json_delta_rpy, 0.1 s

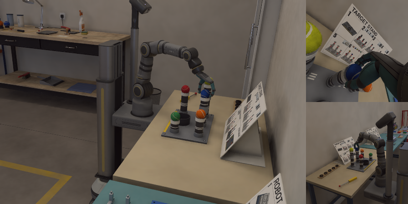R 465 -203 197, 0 0 -100, 94 -35 0, 55, tips 12 4 104, 18 72 106, 3 71 106. Base. Camera 585 -1716 701, -24 90 -36, 96 28 5

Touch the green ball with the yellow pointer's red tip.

{"arm": {"position": {"x": 0.4, "y": 0.3, "z": 11.2}, "grip": 0.80}}
